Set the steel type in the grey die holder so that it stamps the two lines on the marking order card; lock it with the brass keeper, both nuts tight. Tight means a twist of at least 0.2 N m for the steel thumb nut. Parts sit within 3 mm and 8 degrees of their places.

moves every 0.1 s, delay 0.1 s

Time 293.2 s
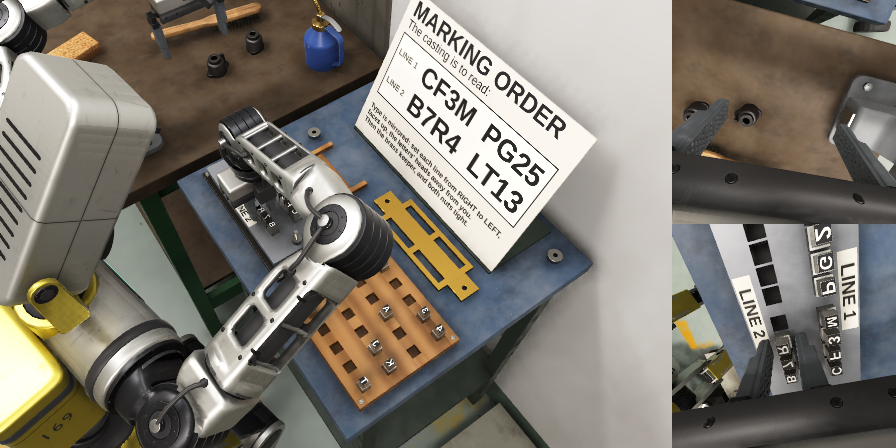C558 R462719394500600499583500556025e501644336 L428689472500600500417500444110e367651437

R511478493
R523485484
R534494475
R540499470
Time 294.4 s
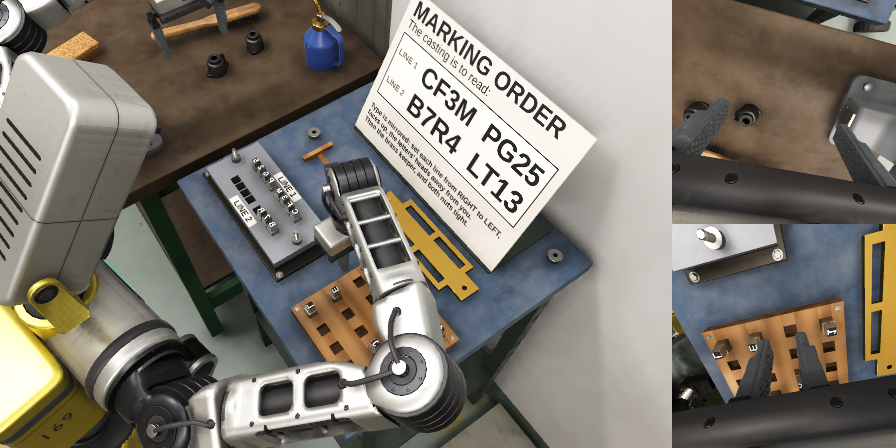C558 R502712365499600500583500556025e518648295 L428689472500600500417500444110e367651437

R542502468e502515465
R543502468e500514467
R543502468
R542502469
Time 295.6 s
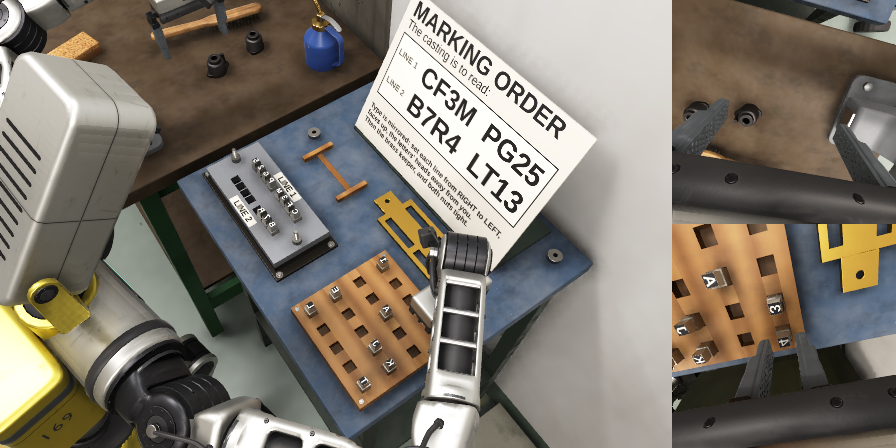C558 R537718339500600500583500556025e519662269 L428689472500600500417500444110e367651437

R500511499
R500512499e501508497
R500509499e501507498
hold
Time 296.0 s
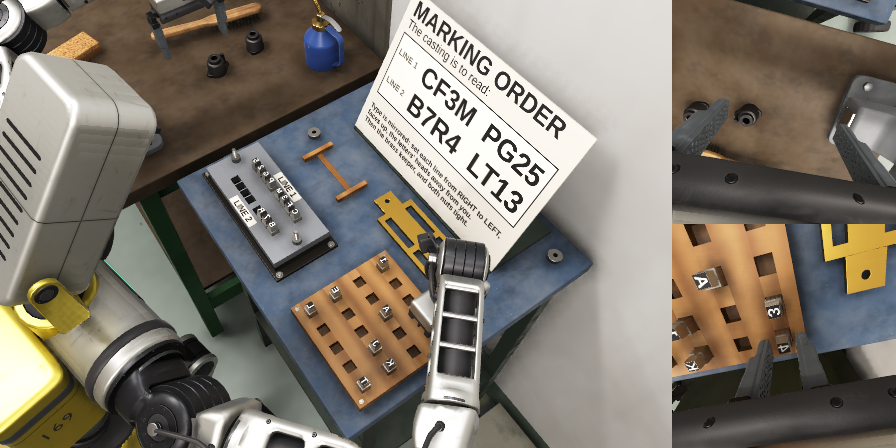C558 R537721339500600500583500556025e519664269 L428689472500600500417500444110e367651437

R500501500
R500500500500500500475
hold
hold
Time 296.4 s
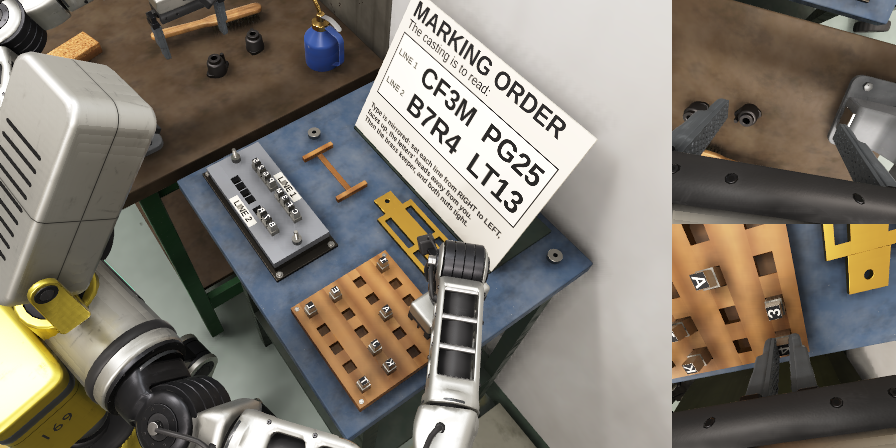C558 R537722339500600500583500556012e519664269 L428689472500600500417500444110e367651437

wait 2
R500492500
R500482500
R498471502
R494466505
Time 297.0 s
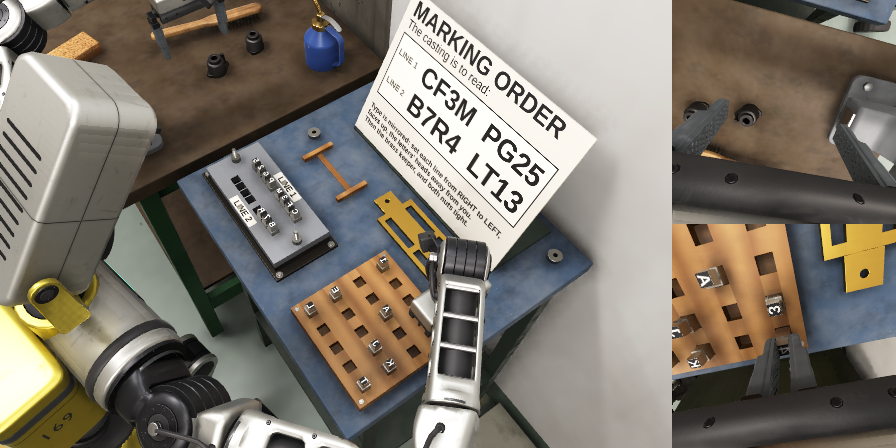C558 R537719339500600500583500556012e519664269 L428689472500600500417500444110e367651437

R483468514
R471476523
R463486529e501482522
R460495531e501483525
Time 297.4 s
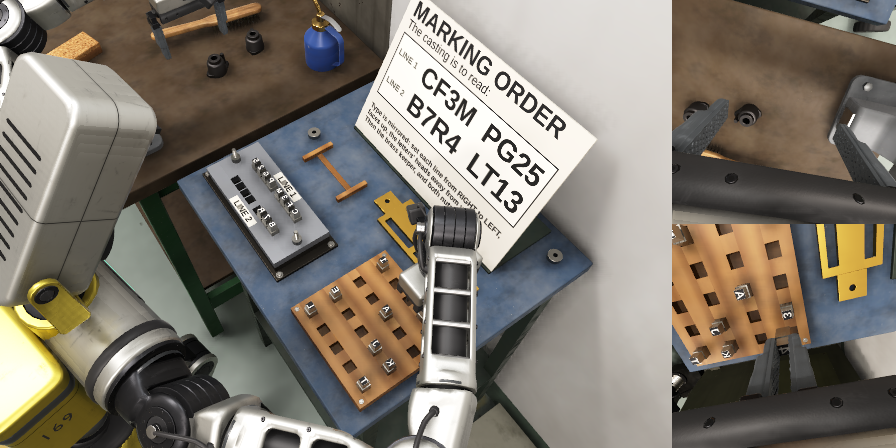C558 R530706344500600500583500556012e519658273 L428689472500600500417500444110e367651437

R460500531e501486528
R461500531e499485530
R461500531
R461499531
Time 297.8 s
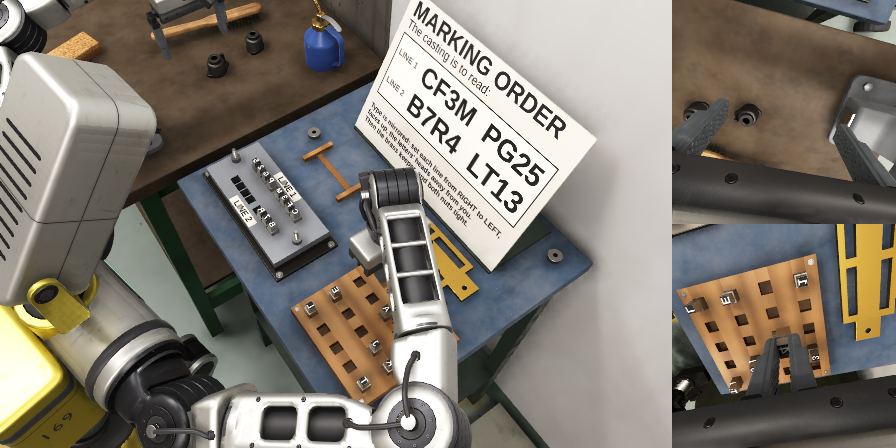C558 R514705357500600499583501556012e519651285 L428689472500600500417500444110e367651437

R460500531
R460500532
R460500532e489487539
R460500531e486487539
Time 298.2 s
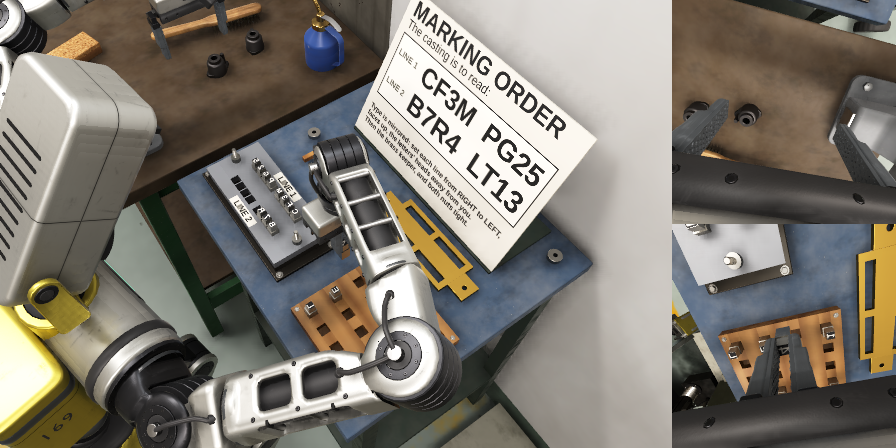C558 R499705369500600499583500556012e517646301 L428689472500600500417500444110e367651437

R460500530e484489539
R460500530
R461500530
R462500530
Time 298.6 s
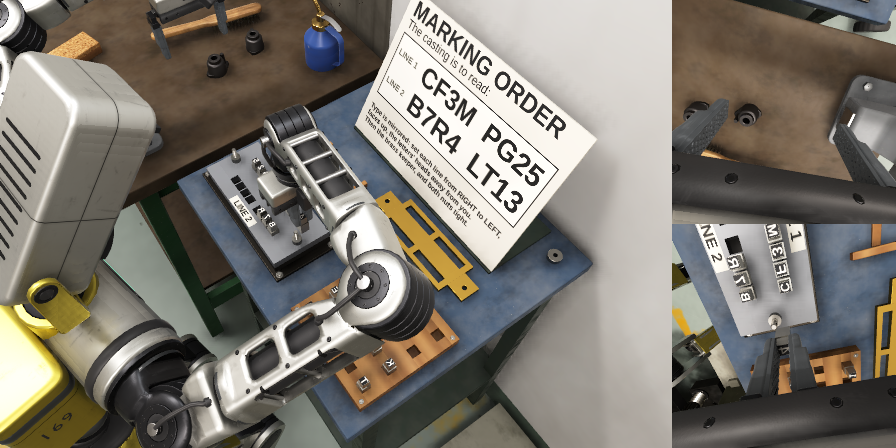C558 R481705382500600499583501556012e510641319 L428689472500600500417500444110e367651437

R464500528
R468500526
R476503519
R485508512
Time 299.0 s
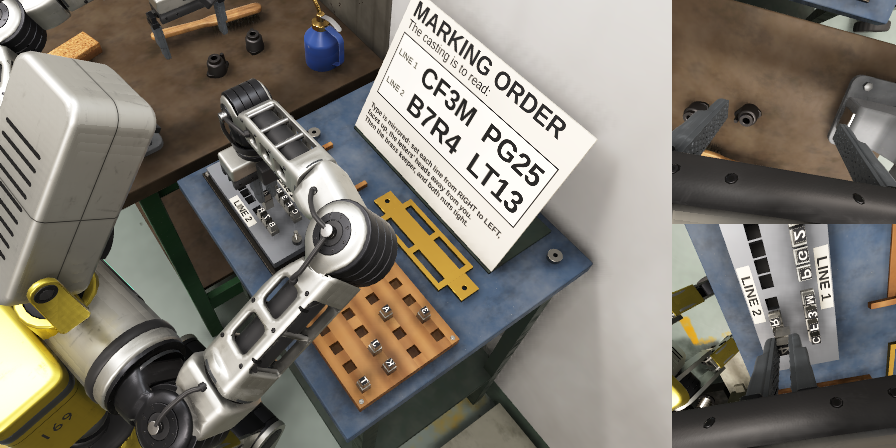C558 R464705395500600499583501556012e500641334 L428689472500600500417500444110e367651437

R493514506e495503508
R498518502e498504505
R500515500
R500511500
